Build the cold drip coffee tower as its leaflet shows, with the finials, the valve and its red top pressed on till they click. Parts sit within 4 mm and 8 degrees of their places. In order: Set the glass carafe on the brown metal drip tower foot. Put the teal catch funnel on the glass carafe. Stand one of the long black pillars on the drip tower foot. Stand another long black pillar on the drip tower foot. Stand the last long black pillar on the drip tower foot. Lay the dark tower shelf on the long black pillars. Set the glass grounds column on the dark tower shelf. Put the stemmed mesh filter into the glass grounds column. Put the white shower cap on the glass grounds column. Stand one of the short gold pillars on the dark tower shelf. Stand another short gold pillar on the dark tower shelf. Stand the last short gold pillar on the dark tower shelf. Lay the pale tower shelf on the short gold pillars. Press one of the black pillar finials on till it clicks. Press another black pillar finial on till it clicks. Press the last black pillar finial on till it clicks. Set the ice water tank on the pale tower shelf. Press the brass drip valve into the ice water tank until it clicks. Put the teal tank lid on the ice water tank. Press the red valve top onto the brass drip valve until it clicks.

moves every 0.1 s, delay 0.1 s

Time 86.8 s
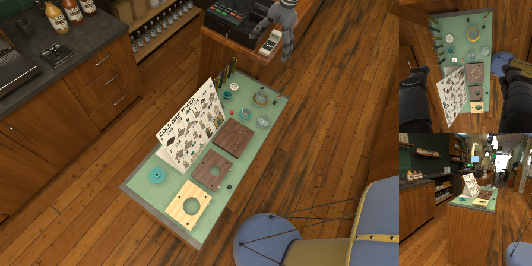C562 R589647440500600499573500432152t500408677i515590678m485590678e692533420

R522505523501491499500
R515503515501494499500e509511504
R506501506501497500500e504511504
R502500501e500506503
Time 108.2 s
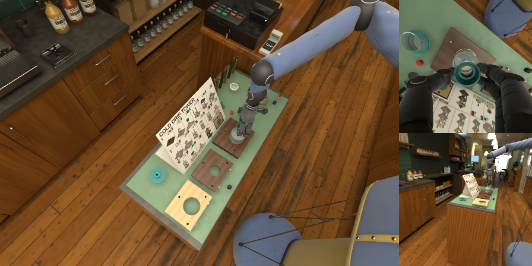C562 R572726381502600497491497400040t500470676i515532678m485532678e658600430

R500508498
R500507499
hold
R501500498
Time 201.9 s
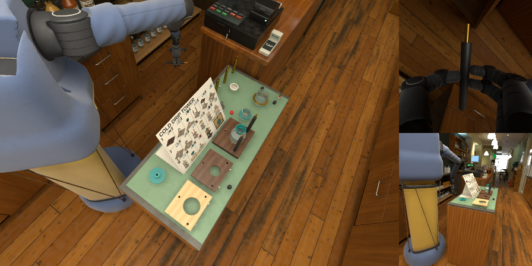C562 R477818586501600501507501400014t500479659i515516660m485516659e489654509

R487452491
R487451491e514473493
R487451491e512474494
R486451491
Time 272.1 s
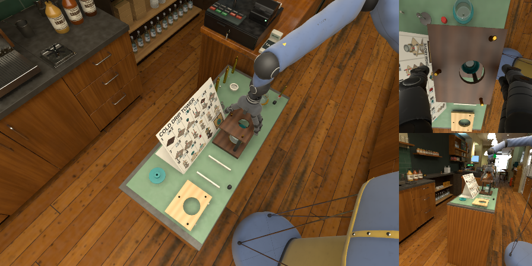C562 R569712382500600502582501443152t500407677i515590678m485591678e652582431

R506467511t500505500i500495500m500495500
R511476519t500507500i500495500m500495500
R515487527t500505502i500496501m500496501
R517494533t500502500i500498500m500498500e532498506
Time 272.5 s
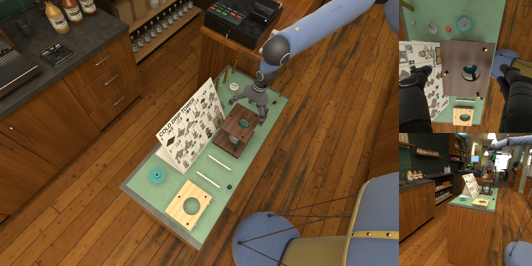C562 R573700390500600502582501443148t500414677i515585679m485585679e660576433

R518498536499500500500t500508499i500490499m500490499e534498505
R517501535t500509499i500490499m500490499e531504504
R517503533t500509499i500490499m500490499e530508504
R516507530t500507500i500489500m500489500e525508503
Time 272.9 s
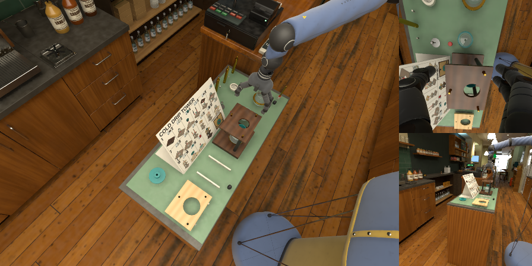C562 R579700403500600500582500443132t500421677i515576678m485576678e675576435

R514513526t500506500i500488500m500488500e519507502
R512522522t500506500i500488500m500488500
R510531519500500500500t500507500i500488500m500488500
R507540513t500507500i500488500m500488500
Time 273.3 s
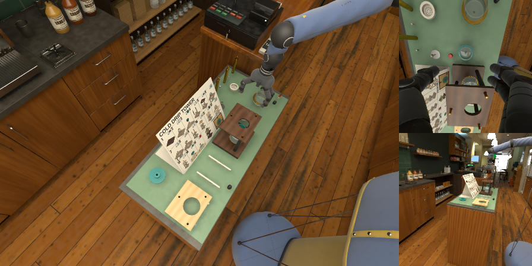C562 R587709417500600500582500443109t500430677i515562678m485562678e683579435

R504544506t500508500i500488500m500488500
R502542501t500509500i500495500m500495500e491521500
R500536498t500509500i500496500m500496500e491517500
R500526497t500509500m500498500e493513500
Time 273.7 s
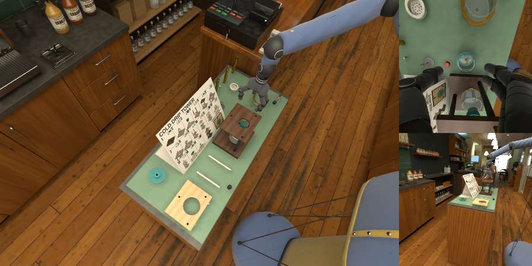C562 R588728420501600499582499443088t500440677i515551678m485551678e681588436

R501517498t500499500m500499500
R501506498t500504500i500493500m500493500
R500500498i500499500m500499500
hold
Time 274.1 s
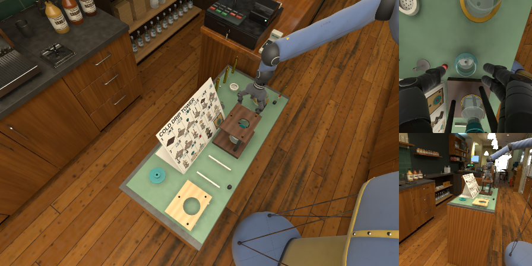C562 R589735420500600500582500443079t500445677i515547678m485547678e679592436

Rt500500499i500502500m500502500
Rt500503500
Ri500501500
R500503498
R500511498t500501500
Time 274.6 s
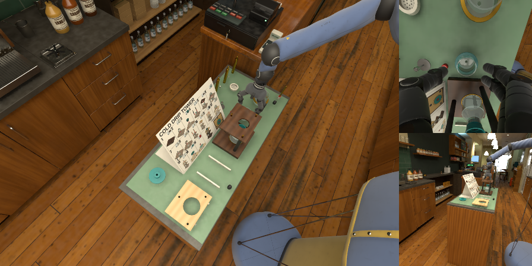C562 R588735420500600500582500443076t500450677i515548678m485548678e679592436

R500516498
R500518499
R500517499
R500514498
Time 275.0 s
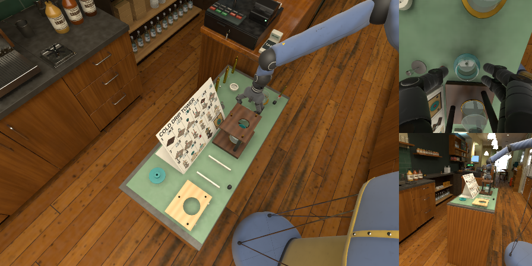C562 R588743420500600500582500443075t500450677i515548678m485548678e677596435

R500509498
hold
hold
R501498499t500505500i500495500m500495500
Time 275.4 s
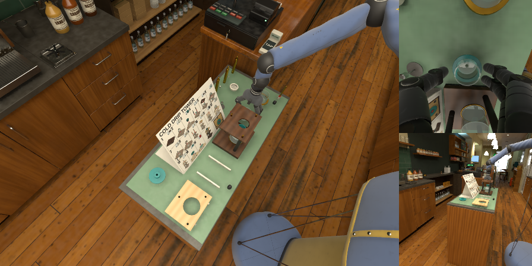C562 R588747420500600500582500443075t500450677i515548678m485548678e675598435

hold
Rt500505500i500495500m500495500
Rt500505500i500495500m500495500
Rt500505500i500495500m500495500
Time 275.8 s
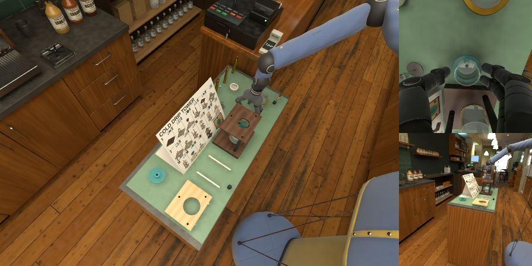C562 R588747420500600500582500443066t500455677i515544678m485543678e676598435

Rt500505500i500495500m500495500
Rt500506500i500495500m500495500
Rt500506500i500495500m500495500
Rt500506500i500495500m500495500
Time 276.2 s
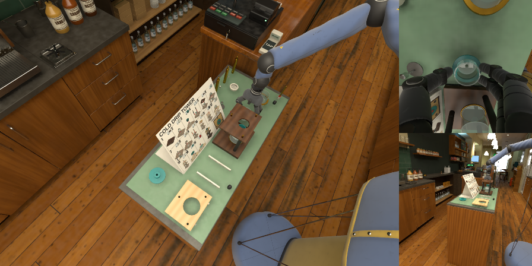C562 R588747420500600500582500443056t500460677i515539678m485538678e676598435

Rt500506500i500499500m500499500
Rt500503499i500498499m500498499
Rt500507498i500495499m500494499
Rt500511497i500490498m500490498
Rt500512497i500490498m500490498
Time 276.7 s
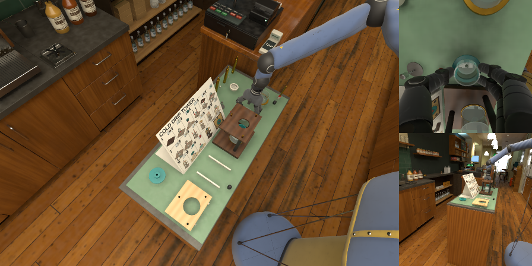C562 R588747420500600500582500443048t500465677i515536678m485535678e676598435

R500498498t500512497i500490498m500490498
hold
hold
Rt500512497
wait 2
R500491499
R500484499
R501481498
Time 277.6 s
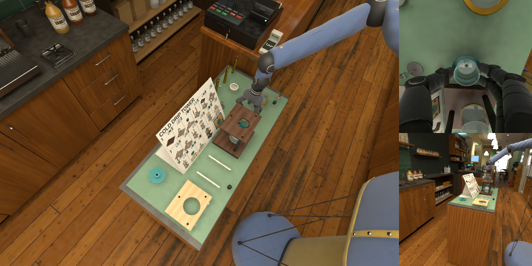C562 R588746420500600500582500443047t500466677i515536678m485535678e676598435

R501482498e502491501
R500488499
hold
hold
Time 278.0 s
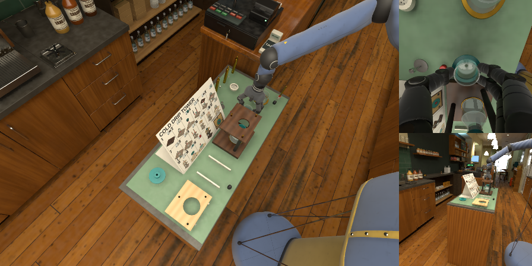C562 R588739420500600500582500443047t500466677i515536678m485535678e678594436

hold
R501489498e500492500
R501478498
R500466498
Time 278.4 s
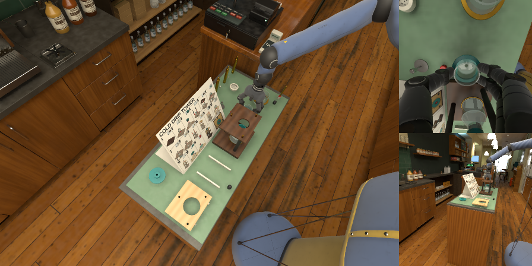C562 R588738420500600500582500443047t500466677i515536678m485535678e678593436

R501459498
R500452499
R499449497e508478499
R498449493e504477498
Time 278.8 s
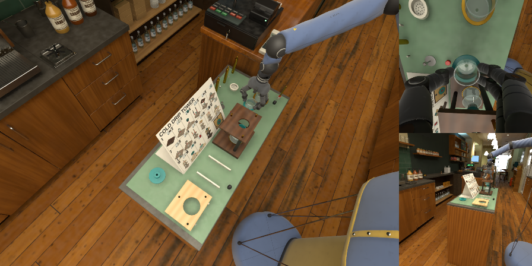C562 R588721420499600500582501443047t500466677i515536678m485535678e683585436

R495451488501501499500e503480499
R492457478500504499500e494484498
R488465468500508499500e485486498
R485476459500511499500e475490497
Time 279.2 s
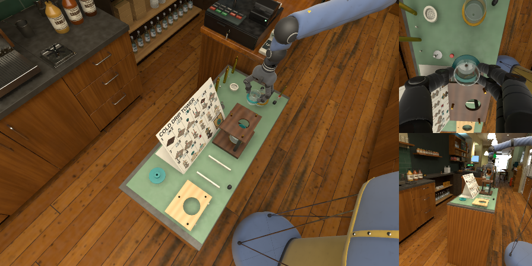C562 R586700415499600500580501440047t500466677i515536678m485535678e684575435

R482485454500513499500e470492497
R482493453500512499500
R482496453500512499500
R485500457500511500500
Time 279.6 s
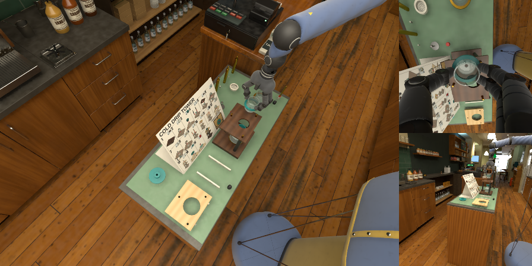C562 R579693399500600501569501428047t500466677i515536678m485535678e671572434

R488504463500509500500e473503496
R492508476499505500500e480505496
R496511489499502500500e493508500
R500508497
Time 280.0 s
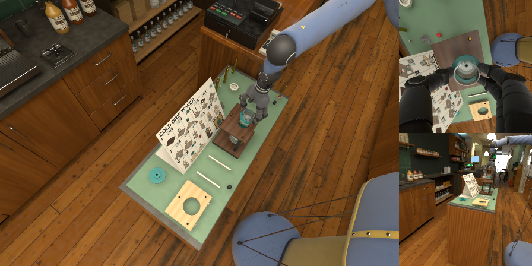C562 R572696381501600501557501418047t500466677i515536678m485535678e657572431

hold
hold
hold
hold
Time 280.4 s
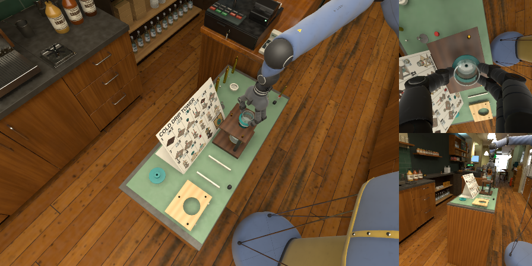C562 R572698381501600501557500418047t500466677i515536678m485535678e656574431

R500498498
R500500498
R500503499
R500503499
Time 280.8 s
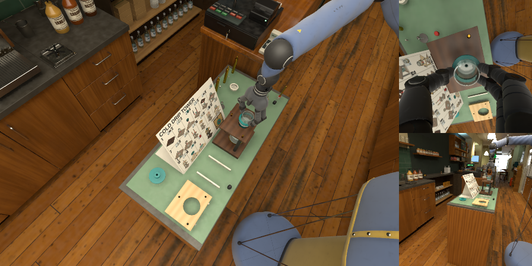C562 R571699381501600501557500418047t500466677i515536678m485535678e656574431

R500501498
hold
hold
hold
R501503498
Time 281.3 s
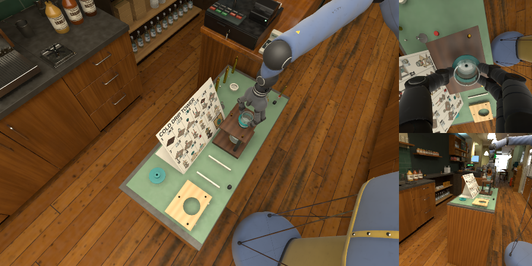C562 R571700381501600501557500418047t500466677i515536678m485535678e656575431

R501506498
R501504498
hold
hold
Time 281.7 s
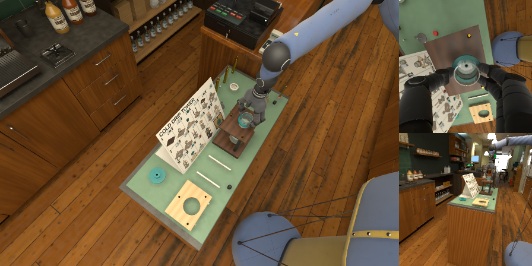C562 R572702381501600501557500418047t500466677i515536678m485535678e656576432

hold
R500504499
R500511499
R500512499
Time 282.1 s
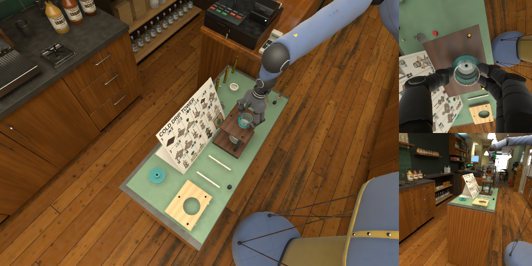C562 R572704381501600501557500418047t500466677i515536678m485535678e655577432

R500510499
R500506499
hold
hold
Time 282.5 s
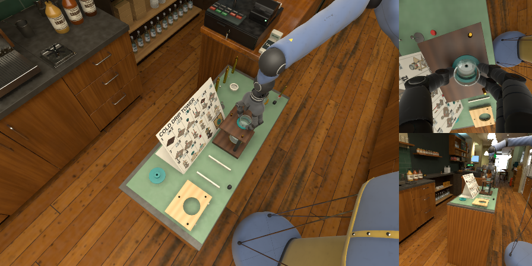C562 R571708381501600501557500418047t500466677i515535678m485535678e654580432

hold
R500498498t500506498i500495499m500495499
Rt500501500i500499500m500499500
Rt500499500i500502500m500502500
Rt500498500i500503500m500503500
Rt500496500i500504500m500504500
Rt500491500i500508500m500508500
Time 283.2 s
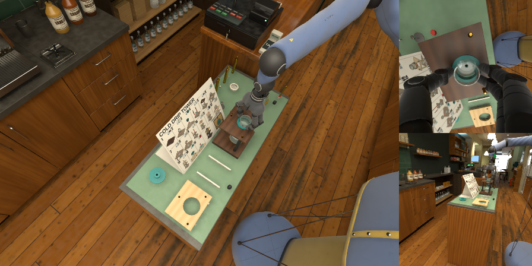C562 R571708381501600501557500418052t500463677i515538678m485538678e655580432

Rt500491500i500506500
R501496499m500505500
R501490499
R500485498t500499500e503491500
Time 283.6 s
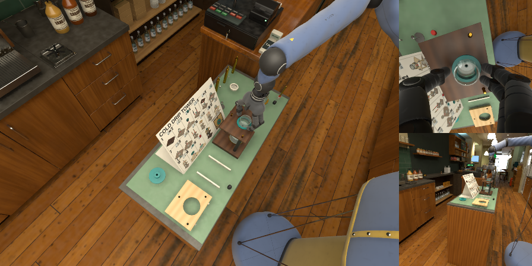C562 R571707381501600501557500418067t500454677i515544678m485544678e655580432

R500481498
R501480498
R501484498
R500489498
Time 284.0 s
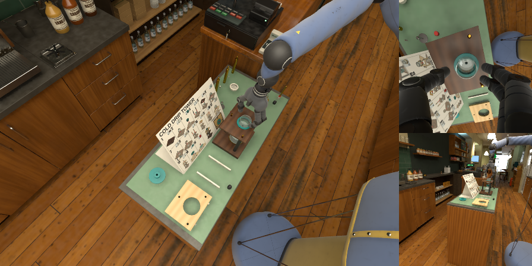C562 R572699381500600501557500418068t500454677i515544678m485544678e656575432

hold
hold
hold
hold
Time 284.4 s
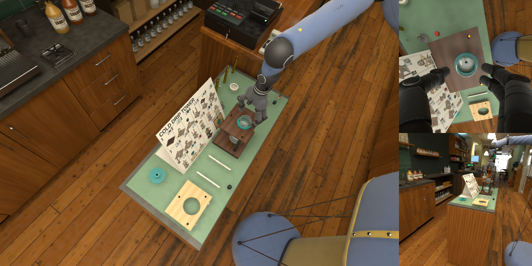C562 R571698381501600501557500418068t500454677i515544678m485544678e656574432

Rt500499500i500502500m500501500
Rt500489503i500511503m500511503
Rt500473504i500527504m500527504
Rt500460501i500533502m500533502
Rt500465497i500531498m500530498
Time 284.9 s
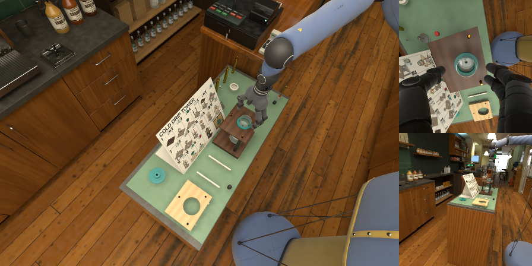C562 R571697381501600501557500418103t500436681i515562682m485562682e656574432

Rt500482497i500523496m500523496
Rt500491497
hold
Rt500498499
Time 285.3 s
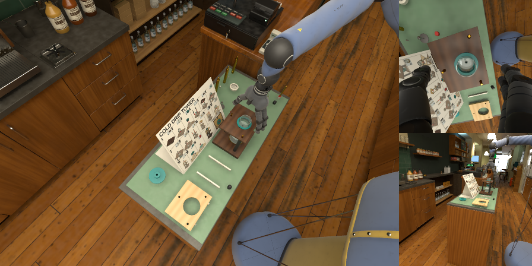C562 R571697381501600501557500418152t500409677i515590679m485590679e656574432

R500495499
R499486501e505490500
R498481506500499500500t500505500i500495500m500495500e505482498
R495485514500497500500e506487499
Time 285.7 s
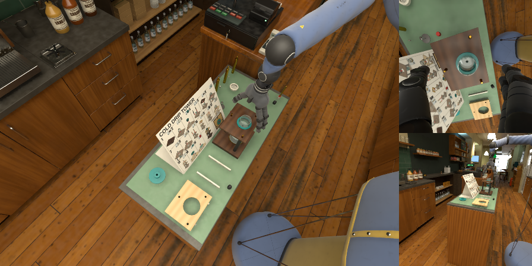C562 R571694382500600501557500418152t500408677i515590678m485591678e657572431

R491491524500495500500t500511500i500490500m500489500
R488498531500493500500t500511499i500489499m500489499
R486503535500493500500t500510499i500489499m500489499
R486505535501493500500t500507499i500490499m500490499
